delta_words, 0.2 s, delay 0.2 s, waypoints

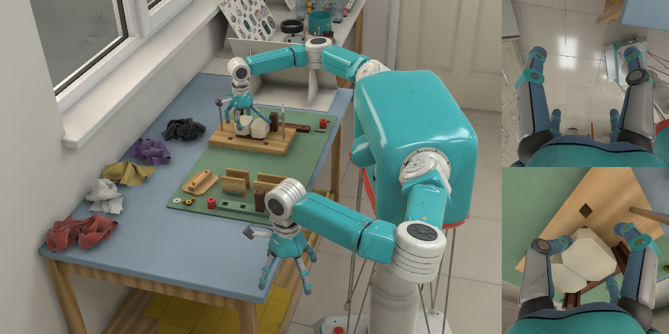R -94 1135 1936, 0 100 -1, 34 0 94, 75, tips 0 -35 124, 58 0 123, 0 53 124, -101 0 103. L 29 1005 1024, 0 100 0, -54 0 84, 126, tips 0 73 123, 73 0 123, 0 -73 123, -73 0 123. Base. Camera 1224, -3 57 82, 100 6 0

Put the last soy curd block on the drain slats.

R down 3 tipaway 0 close 14t500509498i500500500m500485500r500500500 L up 1 tipaway 0 B500500500
